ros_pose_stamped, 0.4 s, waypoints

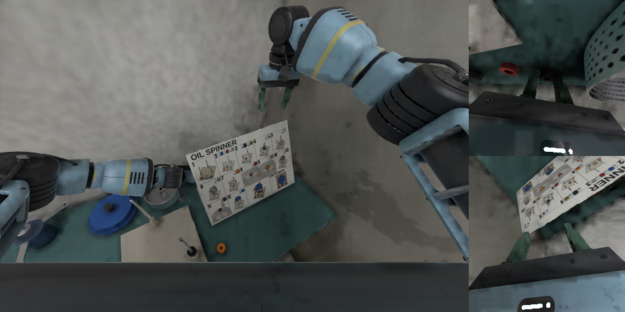R 621 -127 361, 0 0 -100, -12 99 0, 68. L 582 216 17, 60 -2 -80, 4 100 0, 29. Base. Camera 146 0 634, 67 0 -74, 0 -100 0
right_pose: {position: {x: 0.6213, y: -0.1274, z: 0.3614}, orientation: {x: -0.061, y: 0.998, z: 0.000, w: 0.000}}
right_gripper: {position: 0.0677}
left_pose: {position: {x: 0.5822, y: 0.2165, z: 0.0174}, orientation: {x: 0.018, y: 0.948, z: -0.006, w: 0.317}}
left_gripper: {position: 0.0294}
base: {forward: 0.0000, left: 0.0000, turn_left: 0.000}

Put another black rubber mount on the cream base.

right_pose: {position: {x: 0.6213, y: -0.1276, z: 0.3611}, orientation: {x: -0.061, y: 0.998, z: 0.000, w: 0.000}}
left_pose: {position: {x: 0.5826, y: 0.2164, z: 0.0243}, orientation: {x: 0.018, y: 0.948, z: -0.006, w: 0.317}}
left_gripper: {position: 0.0000}
base: {forward: -0.0003, left: 0.0001, turn_left: 0.000}
